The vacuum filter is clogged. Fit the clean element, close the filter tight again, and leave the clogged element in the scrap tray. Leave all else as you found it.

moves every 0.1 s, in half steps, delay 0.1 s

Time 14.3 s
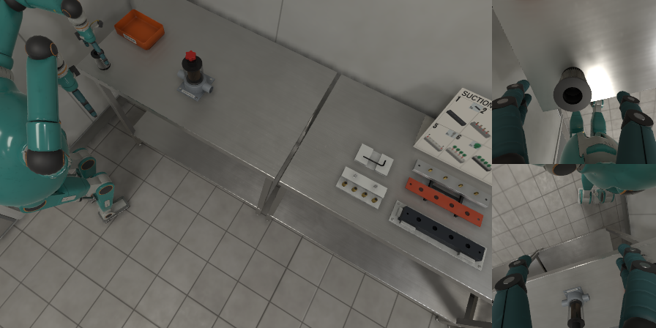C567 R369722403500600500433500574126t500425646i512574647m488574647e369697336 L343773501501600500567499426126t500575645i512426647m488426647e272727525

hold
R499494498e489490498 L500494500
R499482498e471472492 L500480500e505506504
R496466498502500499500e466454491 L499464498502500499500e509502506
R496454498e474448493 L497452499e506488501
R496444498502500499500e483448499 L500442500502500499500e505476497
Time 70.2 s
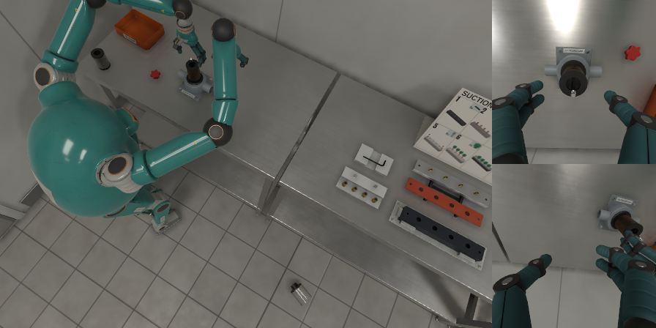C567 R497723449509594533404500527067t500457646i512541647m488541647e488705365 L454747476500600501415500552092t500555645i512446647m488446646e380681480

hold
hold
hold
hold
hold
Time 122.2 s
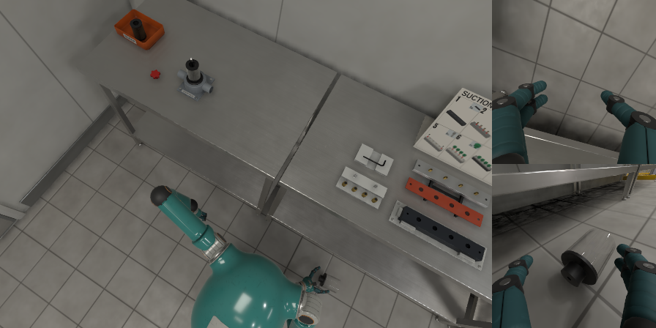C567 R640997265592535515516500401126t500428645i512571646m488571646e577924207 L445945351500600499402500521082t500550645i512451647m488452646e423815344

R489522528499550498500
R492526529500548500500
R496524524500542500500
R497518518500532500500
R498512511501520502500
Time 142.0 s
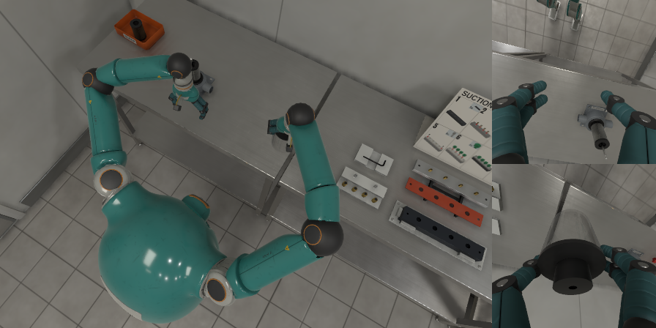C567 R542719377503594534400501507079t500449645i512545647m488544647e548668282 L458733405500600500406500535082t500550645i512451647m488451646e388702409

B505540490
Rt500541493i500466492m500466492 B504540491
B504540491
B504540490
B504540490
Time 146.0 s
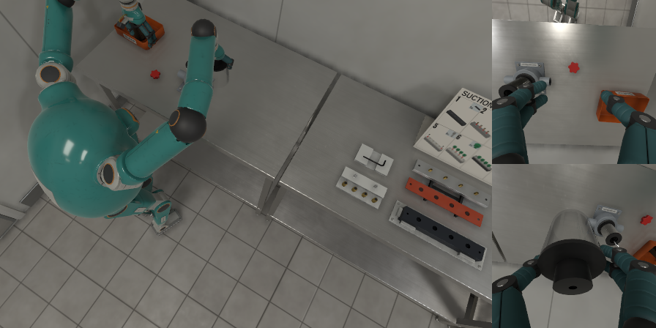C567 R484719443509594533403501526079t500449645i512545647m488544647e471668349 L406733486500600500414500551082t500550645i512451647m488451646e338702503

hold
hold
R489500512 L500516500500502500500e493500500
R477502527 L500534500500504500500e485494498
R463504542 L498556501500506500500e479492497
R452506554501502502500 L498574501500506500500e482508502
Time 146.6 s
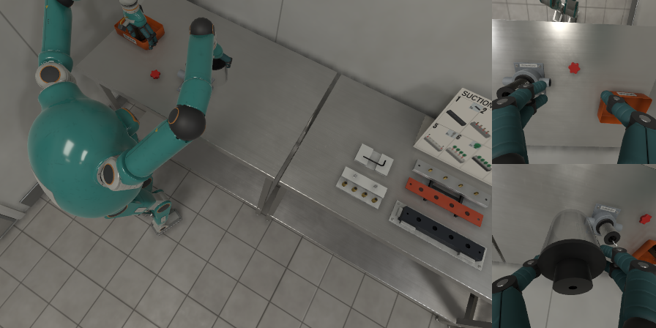C567 R480720447509594533403500526079t500449645i512545647m488544647e470667354 L406738486500600500415500553082t500550645i512451647m488451646e335701502

R443502563 L498580501500508500500e489518505
R440508566 L498590501500508500500e491530508
R439506567501500502500 L500590500499508498500
R440506566 L500590500499510498500
R445506563501500502500 L500584500500508500500
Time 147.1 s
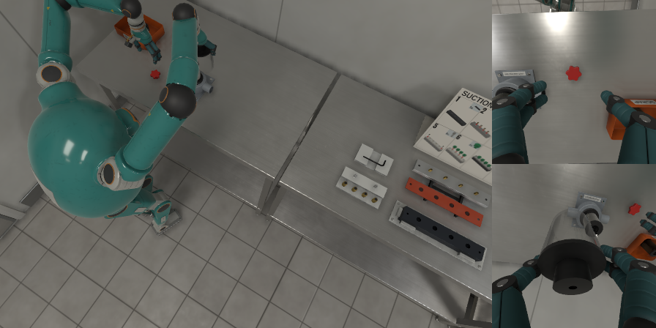C567 R464722464508594534404499526079t500449645i512545647m488544647e461667371 L406762486500600500420500559082t500550645i512451647m488451646e333709504

R450504555 L500574500500508500500
R461504544 L500556500
R475502528 L498538501500504500500
R487500513 L500520500
hold
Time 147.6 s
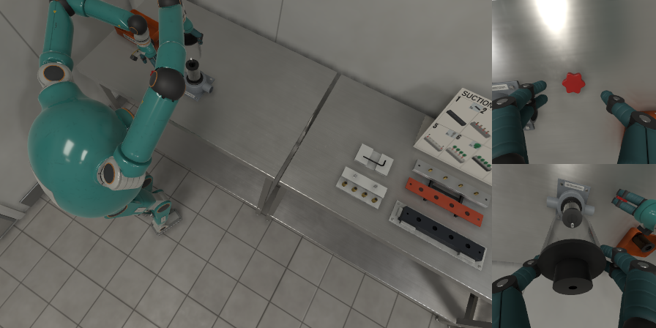C567 R453723476508594534404499527079t500449645i512545647m488544647e454670382 L406778486500600500423500564082t500550645i512451647m488451646e334714505

hold
hold
hold
hold
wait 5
R503514498499500498500 L500520500t500490500i500508500m500509500
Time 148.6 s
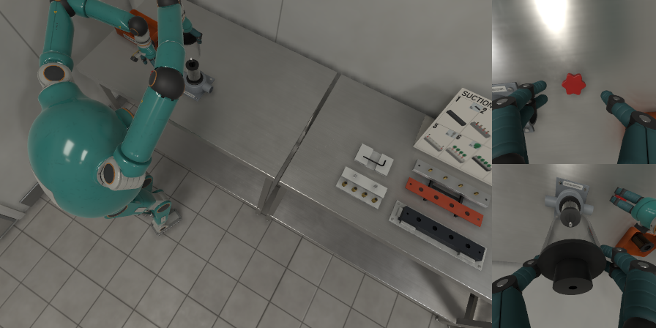C567 R453723476508594534404498526079t500449645i512545647m488544647e454670381 L406778486500600500423500564082t500550645i512451647m488451646e334714505

R505534497498500497500 L502542499t500487500i500512500m500513500
R504560500 L502548499i500512500m500512500
R503576501 L500542500t500490500i500512500m500512500
R500584500 L498526501t500489500i500512500m500512500
R499580498500502500500 Lt500489500i500512500m500512500
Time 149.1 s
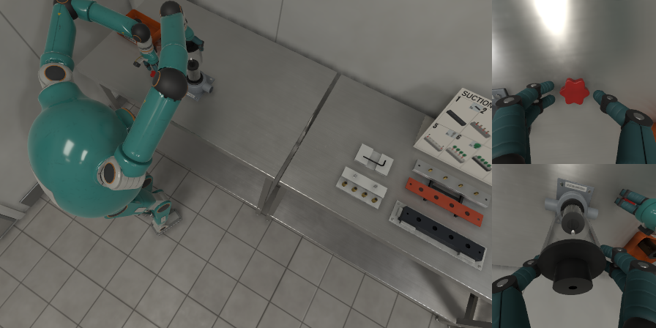C567 R454737476509594533404500526079t500449645i512545647m488544647e457673383 L406788486499600500423500564052t500535645i512466647m488467646e335719506

R499562498 Lt500498500i500501500m500501500
R500542500 Lt500490497i500507498m500507498
R500518500 Lt500477492i500517495m500517495
Lt500466484i500527490m500527490
Lt500468485i500527490m500527490
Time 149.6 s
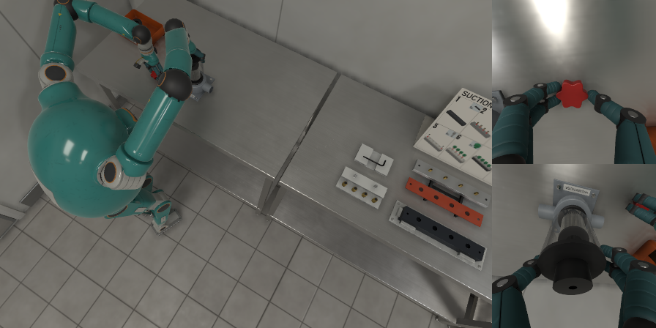C567 R454750476509594533404500527079t500449645i512545647m488544647e458676385 L406788486500600500423500564037t500527645i512473646m488473646e335719506

Lt500467485i500528490m500528490
R500500500
Li500529490
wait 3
L499496498
L500482500
L500462500
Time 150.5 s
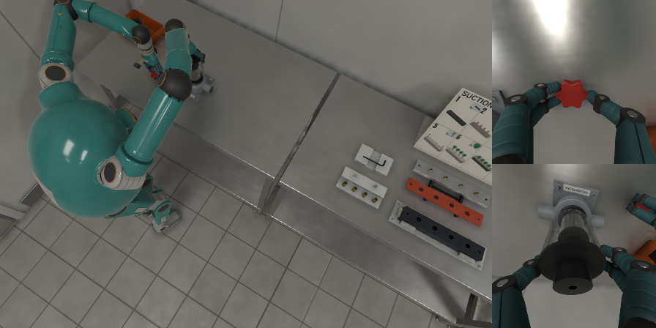C567 R454750476509594533404500527079t500449645i512545647m488544647e458676385 L406788486500600500423500564036t500526644i512473646m488474646e335718506

L500438500e497468495
L500420500500498500500e496460493
L500406500500492500500
L500402500500488500500
L500402500500482500500
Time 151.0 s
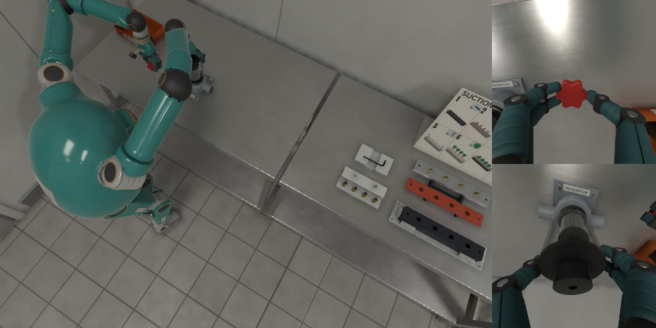C567 R454750476509594533404500527079t500449645i512545647m488544647e459676385 L406767486500600500421500561036t500526644i512473646m488474646e333709504

L500404500500478500500
L500408500501476502500
L500416500501478502500e508466490
L502434499500482500500e501460487
L500454500500488500500e498456485
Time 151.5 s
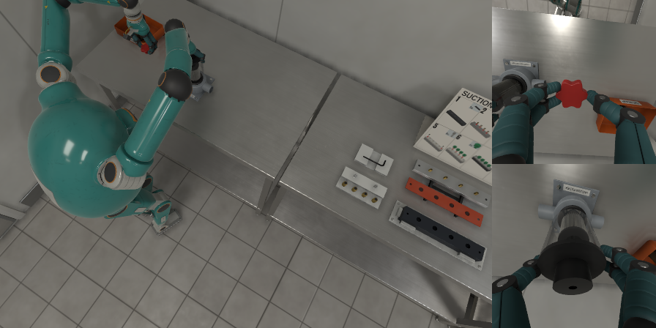C567 R454750476510594533404500527079t500449645i512545647m488544647e458676385 L406742486500600500410500544036t500526644i512473646m488474646e334699501

L500480500498494501500e496470490
L500494500500498500500
hold
L500500500
hold
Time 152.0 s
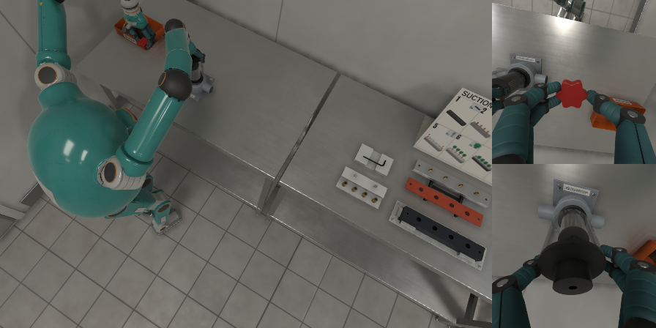C567 R454750476509594533404500527079t500449645i512545647m488544647e458676385 L406738486500600500408500540036t500526644i512473646m488474646e334695500

R500502500
R500504500
R500508500
R500510500
R500512500
R499514498
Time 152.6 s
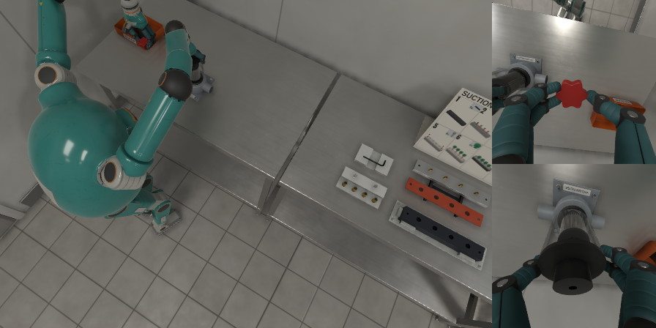C567 R454751476510594534404500527079t500449645i512545646m488544647e459676385 L406738486500600500408500540036t500526644i512473646m488474646e334695500

hold
hold
R500506500
R500500500
R500496500
R500490500
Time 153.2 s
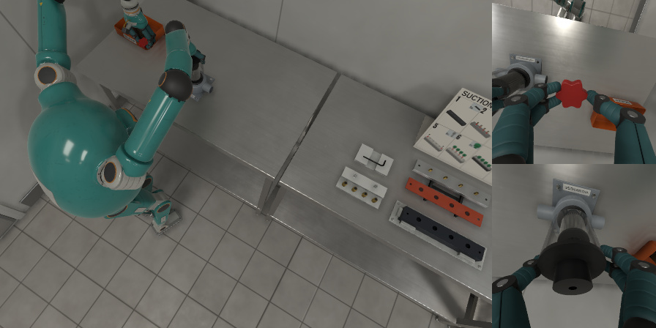C567 R454751476509594533404500527079t500449645i512545646m488544647e459677385 L406738486500600500408500540036t500526644i512473646m488474646e334695500

hold
R499494498 Lt500468486i500529489
hold
hold
R501500502
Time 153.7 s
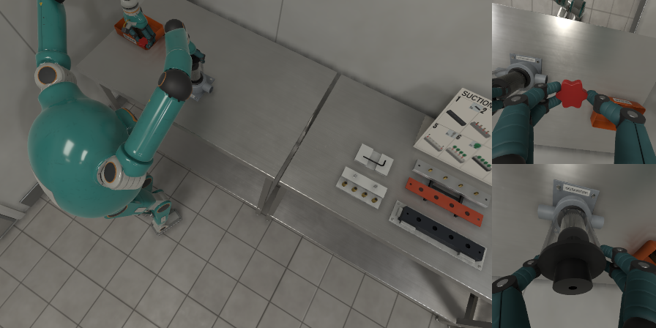C567 R454750476509594533404500527079t500449645i512545646m488544647e458676385 L406738486500600500408500540036t500526644i512473646m488474646e334695500

R499504503
R498508501
R500510500
R500512500
R499514498
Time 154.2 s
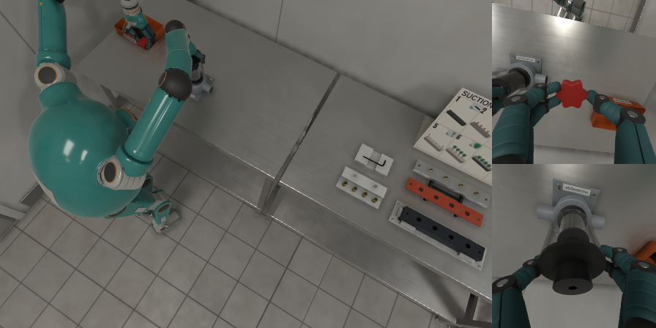C567 R454751476510594533404500527079t500449645i512545646m488544647e459677385 L406738486500600500408500540036t500526644i512473646m488474646e334695500

hold
hold
R500508500
R500502500
R500496500
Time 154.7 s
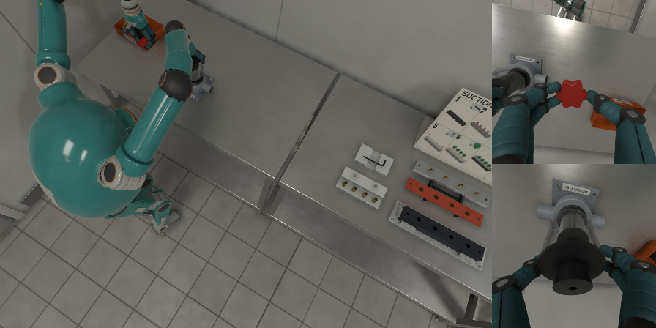C567 R454751476509594533404500527079t500449645i512545646m488544647e459677385 L406738486500600500408500540036t500526644i512473646m488474646e334695500

R500490500
hold
R499494498
hold
hold
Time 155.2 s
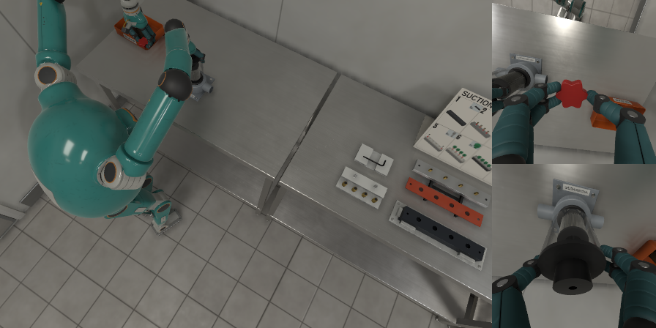C567 R454750476509594533404500527079t500449645i512545646m488544647e458676385 L406738486500600500408500540036t500526644i512473646m488474646e334695500

R503502501
R504504502
R503508501
R500510500
R500512500
R500514500
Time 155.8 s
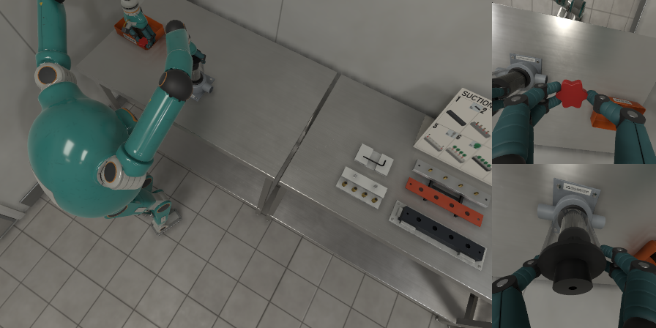C567 R455751477510594533404500527079t500449645i512545646m488544647e459677385 L406738486500600500408500540036t500526644i512473646m488474646e334695500

hold
R500514500m500467491
Lt500469487m500528489
hold
hold
R499508498
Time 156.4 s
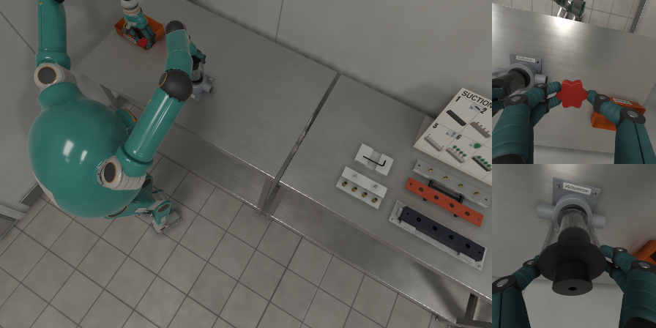C567 R455752477509594534404500527079t500449645i512545646m488544646e459677385 L406738486500600500408500540036t500526644i512473646m488474646e334695500

R499502498
R500496500
R498490501
hold
hold
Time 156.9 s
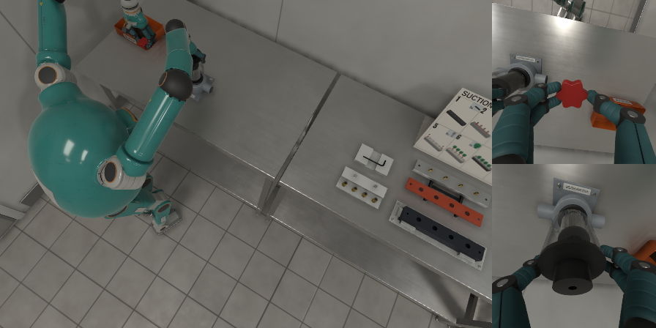C567 R454750477509594533404500527079t500449645i512545646m488544646e459677385 L406738486500600500408500540036t500526644i512473646m488474646e334695500

hold
R502500499
hold
R499502498
R497504499
R497508499
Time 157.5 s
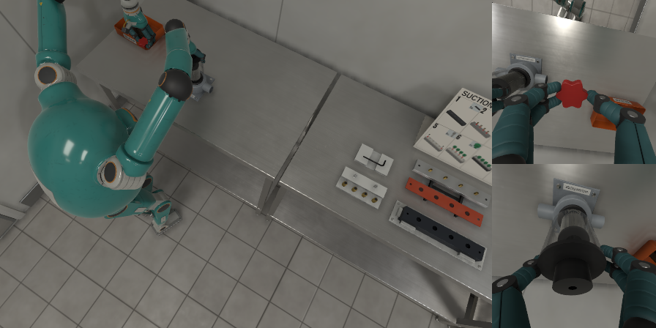C567 R454751476510594533404500527079t500449645i512545646m488544646e459677385 L406738486500600500408500540036t500526644i512473646m488474646e334695500

R500510500
R500512500
R500514500
hold
hold
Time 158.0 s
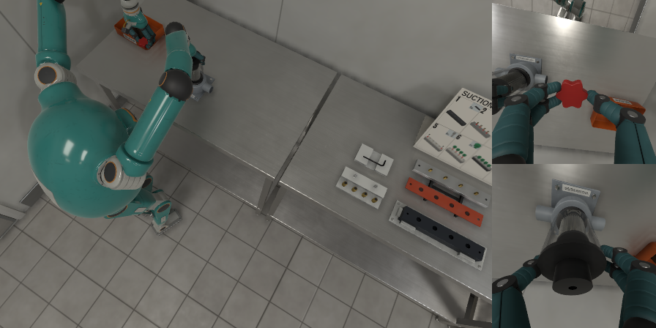C567 R454754476509594533404500527079t500449645i512545646m488544646e459677386 L406738486500600500408500540036t500526644i512473646m488474646e334695500

hold
R503512501e496500505
R503528501
R502534499
R502532499
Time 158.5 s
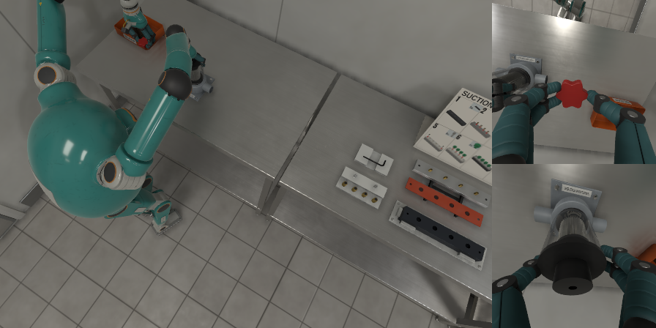C567 R454758476510594533404500527079t500449645i512545646m488544646e458678387 L406738486500600500408500540036t500526644i512473646m488474646e334695500

R503524501
R503518501
R503510501
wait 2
Rt500521499i500482498m500482498
Rt500499500i500500501m500500501
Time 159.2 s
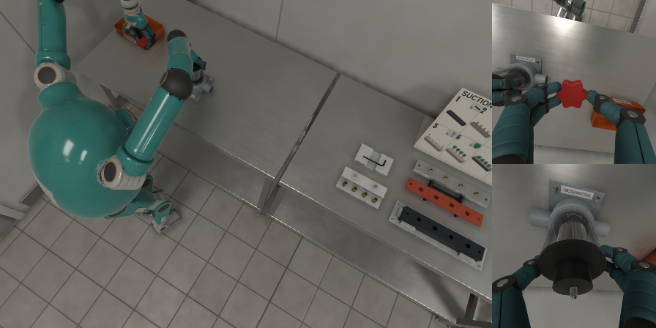C567 R454762476509594533404500527080t500449645i512546646m488545646e459679388 L406738486500600500408500540036t500526644i512473646m488474646e334695500

R503502501t500498500i500501500m500501500
R501498502t500497500i500502500m500502500
R500482500t500497500i500502500m500502500
R500460500t500493500i500508500m500509500 L503500501
R501434497t500489500i500515500m500515500 L517498494500496500500
R502420492t500492500i500512500 L536500489500492500500
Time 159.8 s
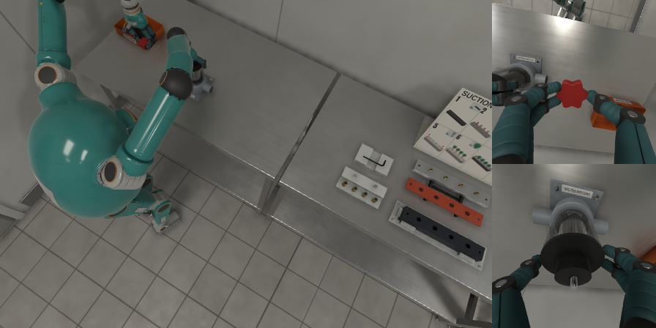C567 R454756476510594533404500527094t500442645i512553646m488552646e458677386 L407738486500600500408500540036t500526644i512473646m488474646e335694499

R510438470t500497500m500507500 L552498488500488500500
R519466448 L561498487500484500500e546406445
R525480435 L567498486500482500500e557410437
R531484421 L577498484500480500500e576426433
R533488410 L590500481500476500500e593440427
